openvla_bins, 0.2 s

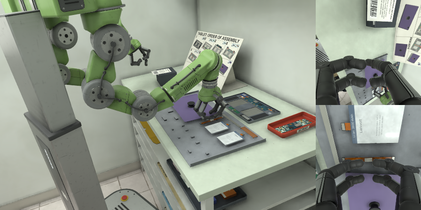R 224 52 1001, 11 87 48, -93 25 -25, 15, tips 18 -16 130, 18 16 131, -18 16 131, -18 -16 131. L -69 -229 1279, 59 72 36, 79 -60 -9, 0, tips 0 0 147, 18 -11 108, -18 -11 108, -18 11 109. Base. Camera 540, -12 -89 -45

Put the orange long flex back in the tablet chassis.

128 129 129 128 128 128 31 128 128 128 128 128 128 128 128 128 128 128 128 128 128 128 128 128 128 0 128 128 128 128 128 128 128 128 128 128 128 128 128 128 128
